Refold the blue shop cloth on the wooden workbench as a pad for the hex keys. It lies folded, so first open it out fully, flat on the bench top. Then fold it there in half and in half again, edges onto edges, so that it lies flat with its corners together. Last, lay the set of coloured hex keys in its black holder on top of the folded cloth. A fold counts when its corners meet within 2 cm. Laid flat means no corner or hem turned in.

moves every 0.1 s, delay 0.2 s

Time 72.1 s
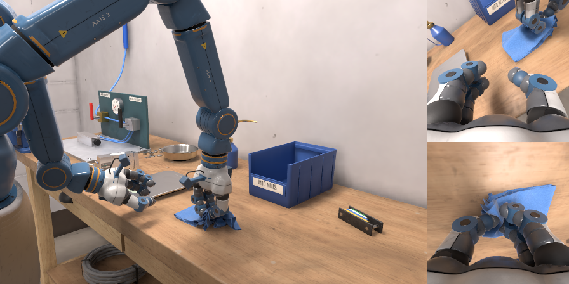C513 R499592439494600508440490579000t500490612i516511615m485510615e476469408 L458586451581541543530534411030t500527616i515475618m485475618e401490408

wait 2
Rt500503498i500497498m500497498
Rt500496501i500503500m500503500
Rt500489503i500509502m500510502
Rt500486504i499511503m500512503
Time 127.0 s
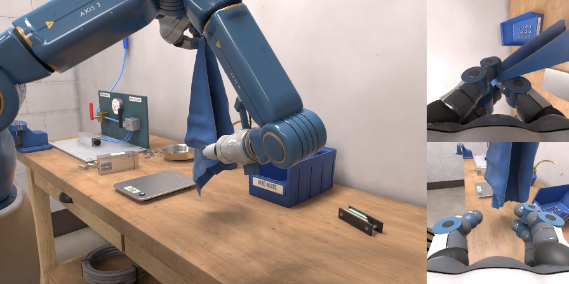C513 R508549416460531586591500542045t500466616i515533617m485533617e485474392 L495495460569556546455583466000t500502614i521496617m478500615e382465415

hold
hold
hold
hold
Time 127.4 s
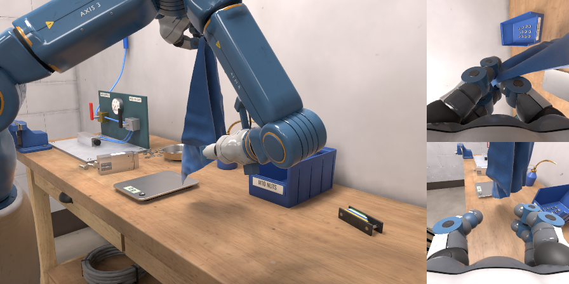C513 R508549416460531586591500542045t500466616i515533617m485533617e485474392 L495495460569556546455583466000t500502614i521496617m478500615e382465415

hold
hold
hold
hold
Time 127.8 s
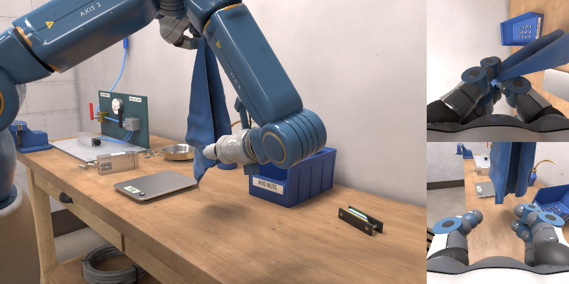C513 R508549416460531586591500542045t500466616i515533617m485533617e485474392 L495495460569556546455583466000t500502614i521496617m478500615e382465415

hold
hold
hold
hold
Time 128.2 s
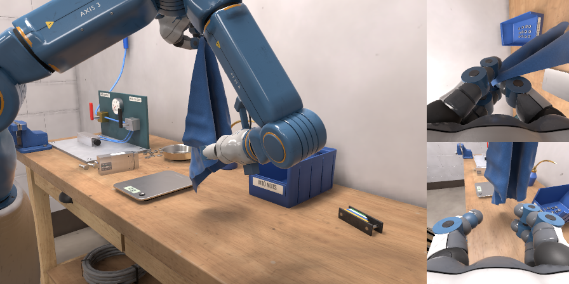C513 R508549416460531586591500542045t500466616i515533617m485533617e485474392 L495495460569556546455583466000t500502614i521497617m478500615e382465415

hold
hold
hold
hold
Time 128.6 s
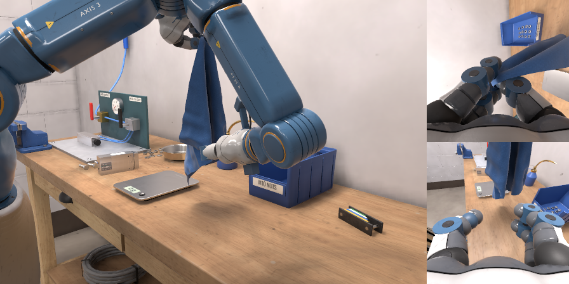C513 R508549416460531586591500542045t500466616i515533617m485533617e485474392 L495495460569556546455583466000t500502614i521497617m478500615e382465415

hold
hold
hold
hold
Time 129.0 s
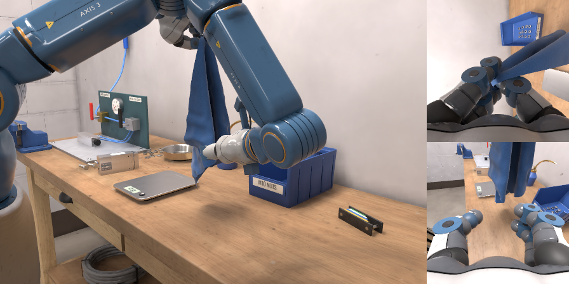C513 R508549416460531586591500542045t500466616i515533617m485533617e485474392 L495495460569556546455583466000t500502614i521497617m478500615e382465415

hold
hold
hold
hold
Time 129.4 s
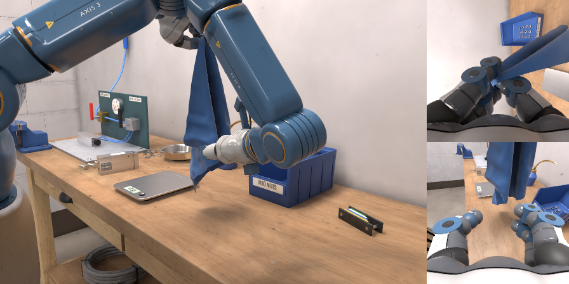C513 R508549416460531586591500542045t500466616i515533617m485533617e485474392 L495495460569556546455583466000t500502614i521497617m478500615e382465415

hold
hold
hold
hold
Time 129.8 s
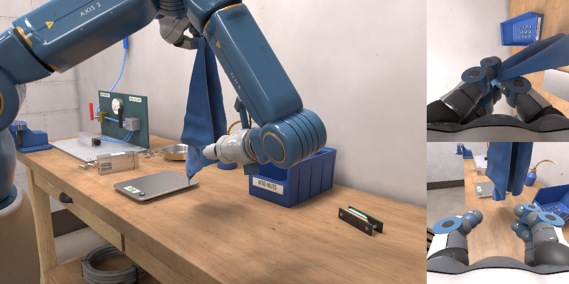C513 R508549416460531586591500542045t500466616i515533617m485533617e485474392 L495495460569556546455583466000t500501614i521497617m478500615e382465415

hold
hold
hold
hold
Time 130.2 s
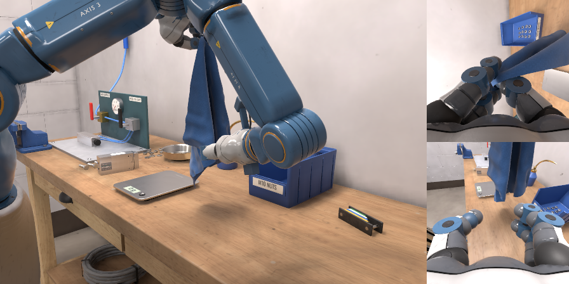C513 R508549416460531586591500542045t500466616i515533617m485533617e485474392 L495495460569556546455583466000t500501614i521497617m478500615e382465415

hold
hold
hold
hold
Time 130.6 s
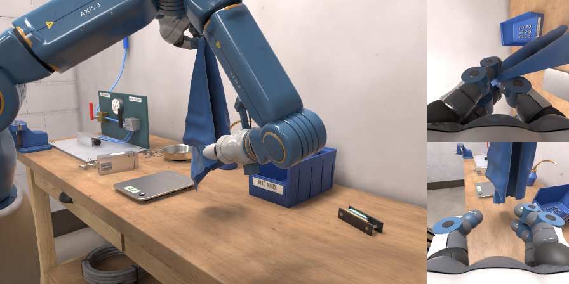C513 R508549416460531586591500542045t500466616i515533617m485533617e485474392 L495495460569556546455583466000t500501614i521497617m478500615e382465415

hold
hold
hold
hold
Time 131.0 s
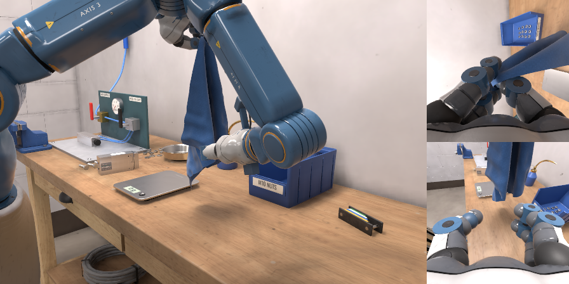C513 R508549416460531586591500542045t500466616i515533617m485533617e485474392 L495495460569556546455583466000t500501614i521497617m478500615e382465415

hold
hold
hold
hold
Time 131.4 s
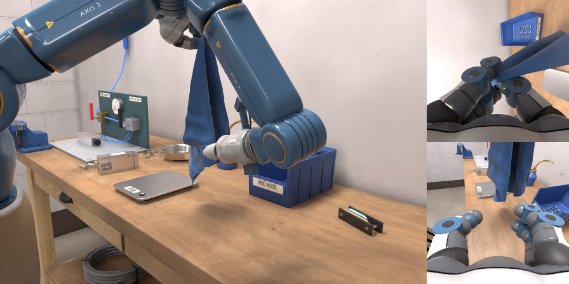C513 R508549416460531586591500542045t500466616i515533617m485533617e485474392 L495495460569556546455583466000t500501614i521497617m478500615e382465415

hold
hold
hold
hold
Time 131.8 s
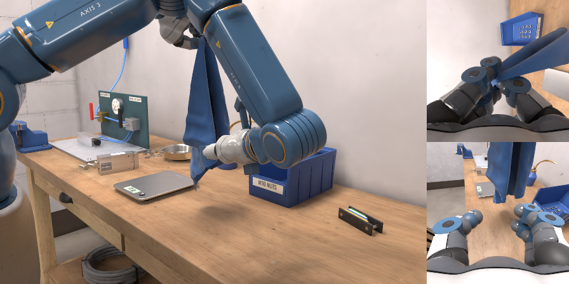C513 R508549416460531586591500542045t500466616i515533617m485533617e485474392 L495495460569556546455583466000t500501614i521497617m478500615e382465415

hold
hold
hold
hold
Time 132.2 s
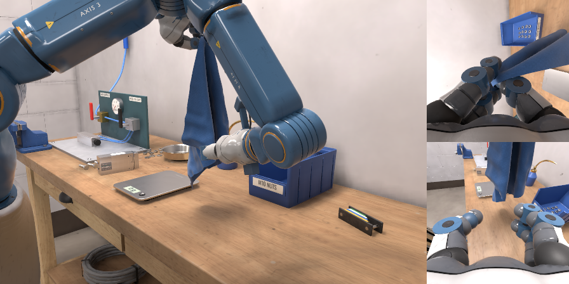C513 R508549416460531586591500542045t500466616i515533617m485533617e485474392 L495495460569556546455583466000t500501614i521497617m478500615e382465415

hold
hold
hold
hold
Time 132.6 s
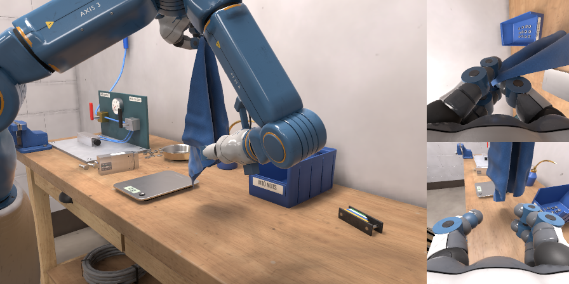C513 R508549416460531586591500542045t500466616i515533617m485533617e485474392 L495495460569556546455583466000t500501614i521497617m478500615e382465415

hold
hold
hold
hold
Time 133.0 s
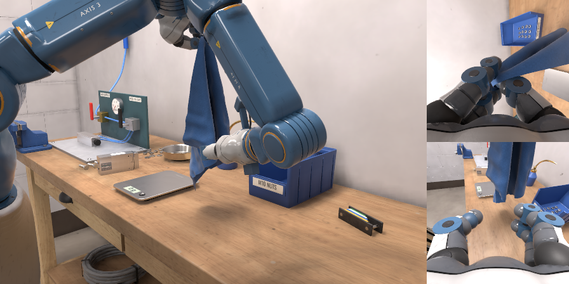C513 R508549416460531586591500542045t500466616i515533617m485533617e485474392 L495495460569556546455583466000t500501614i521497617m478500615e382465415

hold
hold
hold
hold
